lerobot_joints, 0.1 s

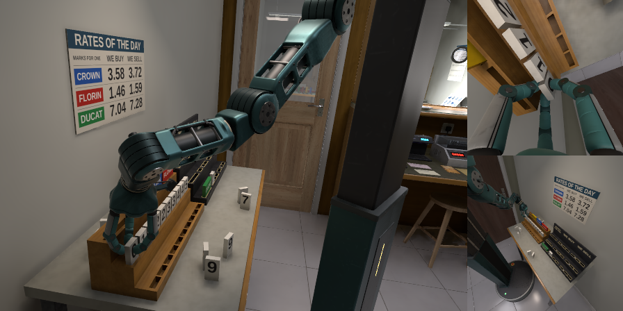R joints -88 42 43 -43 -97 -65, 187 498 114, 12 8 -99, -90 43 -7, 16, tips 0 -15 153, 16 9 154, -14 8 153. Torso joints 844. Base. Camera -324 753 503, 64 -70 -31, -72 -69 7
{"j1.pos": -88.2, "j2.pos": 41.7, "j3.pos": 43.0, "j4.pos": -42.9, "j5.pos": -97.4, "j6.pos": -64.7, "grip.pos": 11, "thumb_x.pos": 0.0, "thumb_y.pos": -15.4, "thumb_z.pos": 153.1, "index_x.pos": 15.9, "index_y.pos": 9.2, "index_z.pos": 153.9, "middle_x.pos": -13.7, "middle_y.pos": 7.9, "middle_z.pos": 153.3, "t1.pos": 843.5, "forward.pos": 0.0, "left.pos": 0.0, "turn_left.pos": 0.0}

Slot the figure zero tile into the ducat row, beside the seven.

{"j1.pos": -88.1, "j2.pos": 41.7, "j3.pos": 42.9, "j4.pos": -42.9, "j5.pos": -97.4, "j6.pos": -64.7, "grip.pos": 0, "thumb_x.pos": 0.0, "thumb_y.pos": -10.3, "thumb_z.pos": 149.0, "index_x.pos": 5.9, "index_y.pos": 3.7, "index_z.pos": 147.2, "middle_x.pos": -6.4, "middle_y.pos": 3.6, "middle_z.pos": 147.6, "t1.pos": 843.5, "forward.pos": 0.0, "left.pos": 0.0, "turn_left.pos": 0.0}
